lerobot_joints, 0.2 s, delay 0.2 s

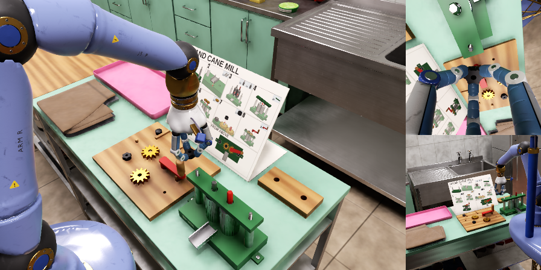R joints -21 15 -15 111 5 55 -126, 460 58 179, 0 1 -100, -64 77 0, 18, tips 0 -17 146, 15 9 146, -15 9 145. Torso joints 584. Base. Camera 116 -414 720, 49 59 -64, 74 -67 -5
{"j1.pos": -21.4, "j2.pos": 14.6, "j3.pos": -15.3, "j4.pos": 110.8, "j5.pos": 5.1, "j6.pos": 55.0, "j7.pos": -126.3, "grip.pos": 13, "thumb_x.pos": 0.0, "thumb_y.pos": -16.6, "thumb_z.pos": 145.9, "index_x.pos": 14.7, "index_y.pos": 8.9, "index_z.pos": 145.7, "middle_x.pos": -15.4, "middle_y.pos": 8.9, "middle_z.pos": 145.5, "t1.pos": 584.0, "forward.pos": 0.0, "left.pos": 0.0, "turn_left.pos": 0.0}

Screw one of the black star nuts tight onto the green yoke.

{"j1.pos": -17.6, "j2.pos": 15.4, "j3.pos": -15.2, "j4.pos": 113.7, "j5.pos": 4.9, "j6.pos": 51.7, "j7.pos": -135.5, "grip.pos": 3, "thumb_x.pos": 0.0, "thumb_y.pos": 4.7, "thumb_z.pos": 134.0, "index_x.pos": -10.3, "index_y.pos": -7.5, "index_z.pos": 127.3, "middle_x.pos": 9.5, "middle_y.pos": -5.6, "middle_z.pos": 128.5, "t1.pos": 584.0, "forward.pos": 0.0, "left.pos": -0.1, "turn_left.pos": 0.0}
